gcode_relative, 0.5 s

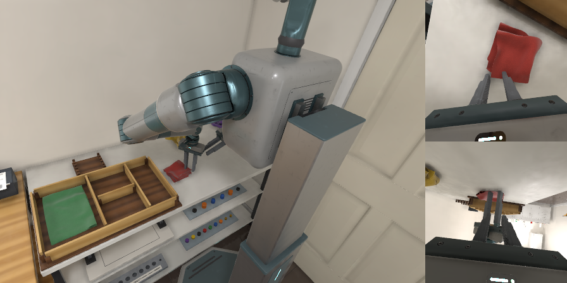R 459 -114 99, 1 94 -34, -100 1 0, 30. L 472 -25 7, 0 0 -100, 84 54 0, 34. Base. Camera -319 550 855, 62 -56 -56, -60 -79 12

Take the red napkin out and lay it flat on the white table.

T1 G91 G1 X-0.3 Y0.1 Z0.2
T2 G91 G1 X0.2 Y0.4 Z-4.0 A0.2 B0.0 C0.0 S30.0
